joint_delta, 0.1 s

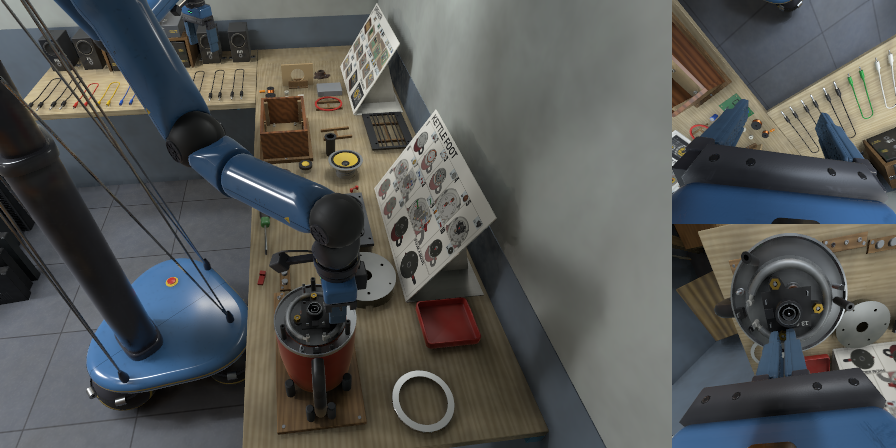R joints 85 29 70 0 -98 -49, 127 -739 215, 0 0 -100, 59 81 0, 9. L joints 12 18 97 0 -114 -3, 520 309 270, 0 0 -100, -16 99 0, 94. Torso joints 827. Base. Camera -160 -1034 841, 49 51 -70, 72 -70 0

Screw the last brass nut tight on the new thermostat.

R503504493500503747491 B500500500
